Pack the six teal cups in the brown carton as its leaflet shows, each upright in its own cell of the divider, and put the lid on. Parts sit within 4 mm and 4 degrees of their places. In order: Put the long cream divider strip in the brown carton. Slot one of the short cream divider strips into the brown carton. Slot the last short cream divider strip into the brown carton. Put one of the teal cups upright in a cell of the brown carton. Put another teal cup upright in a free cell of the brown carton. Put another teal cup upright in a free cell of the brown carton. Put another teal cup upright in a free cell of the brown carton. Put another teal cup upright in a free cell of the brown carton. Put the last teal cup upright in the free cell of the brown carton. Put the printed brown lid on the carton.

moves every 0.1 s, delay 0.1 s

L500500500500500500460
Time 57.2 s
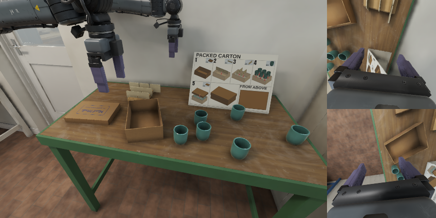C535 R459551356500600500523500597094e371505375 L512557459500600500523500597094e426496486

R494505503500497500500 L493504502500500500460
R485512508500493500500 L483511506500500500460
R473521513500489500500 L471520511500500500460
R467528517500485500500 L464525514500500500460
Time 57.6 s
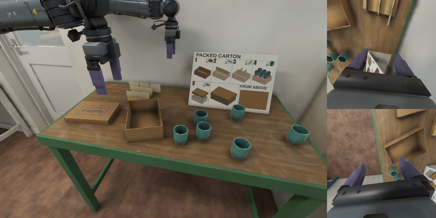C535 R453556358500600500513500599094e364506377 L505562461500600500523500597061e419499488

R463531519500483500500 L460527516500500500461
R462531519500483500500 L459527516
R462531518500483500500 L459527516
R463531519500482500500 L459528515
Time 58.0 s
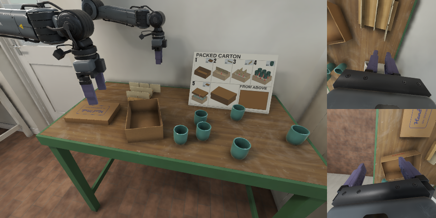C535 R436570366500600500487500599094e347505380 L487574467500600500523500597022e401505493

R462531519500482500500 L459528515
R463531518500483500500 L459528515500501500500
R462531518500483500500 L459528516
R463530519501483500500 L461529515
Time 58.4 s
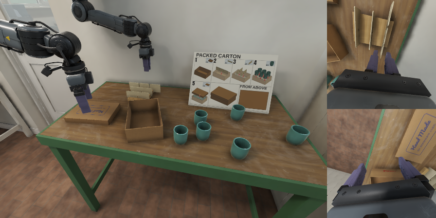C535 R419583374500600499461501592094e333502375 L469586474500600500524500597022e385506498

R468526516501485500500 L469528511
R476520512500489500500 L481525507
R486512507500494500500 L492516503
R494505503500497500500 L497507501
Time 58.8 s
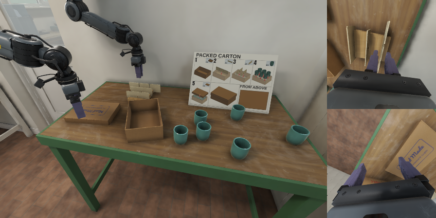C535 R408592379500600500446500584094e327499369 L459596477500600500524500597022e379505500

hold
hold
hold
hold
hold
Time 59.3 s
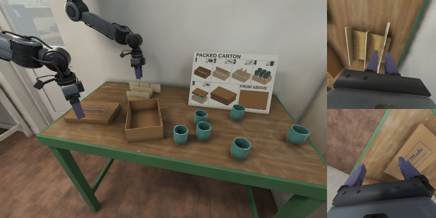C535 R408593379500600500445500584094e327499368 L459597477500600500524500597022e379505500

L505502500
L509504500
L510508499
L508512499500501500500
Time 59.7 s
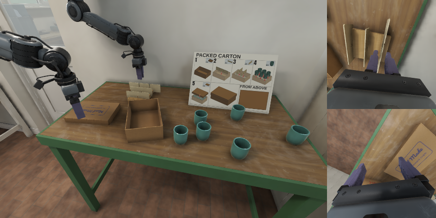C535 R408593379500600500445500584094e327499368 L462599477500600500524500597022e383506499

L509518499
L510523500
L507524500
L503522500500500500478
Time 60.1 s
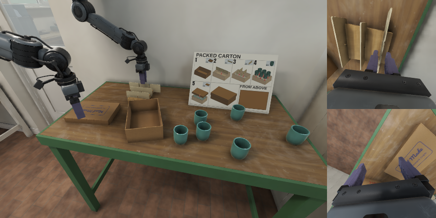C535 R408593379500600500445500584094e327499368 L465608477500600500525500597022e391506497

L500516500
L500509500
L499504500
hold
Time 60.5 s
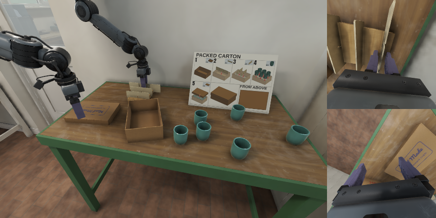C535 R408593379500600500445500584094e327499368 L465613477500600500525500597008e394505496

L500500500
hold
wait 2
L500488500
L500474500
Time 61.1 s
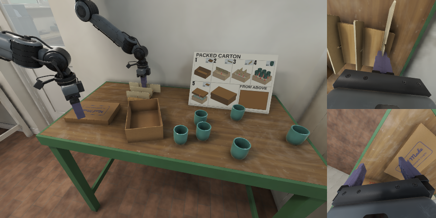C535 R408593379500600500445500584094e327499368 L465613477500600500525500597002e393506497

L500463500
L500457500
L500461500
L500472500
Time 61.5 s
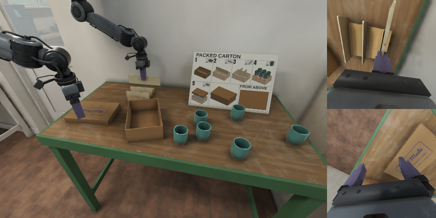C535 R408593379500600500445500584094e327499369 L466596476500600500525500597002e384506499

L500485500
hold
hold
hold
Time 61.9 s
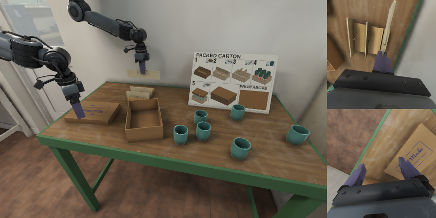C535 R408593379500600500445500584094e327499369 L465590477500600500525500597002e383506499

hold
B503501495
B507502487
B513504477
B518506467
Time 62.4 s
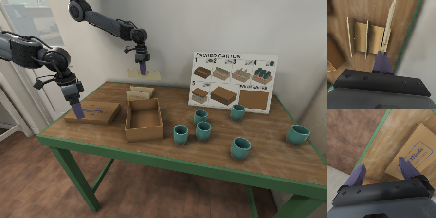C535 R408593378500600500447500585094e327499370 L468591474500600500527500596002e388506499

B523507458
B528508451
B532509444
B536510437
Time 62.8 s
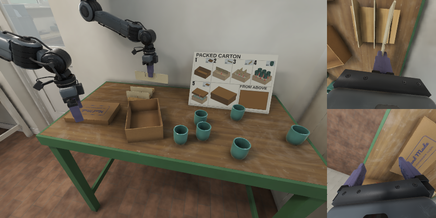C535 R411593373500600500459500591094e330499377 L483591460500600500540500592002e409506495

R500500500 B539510431
B541510427
B543511424
B544511421
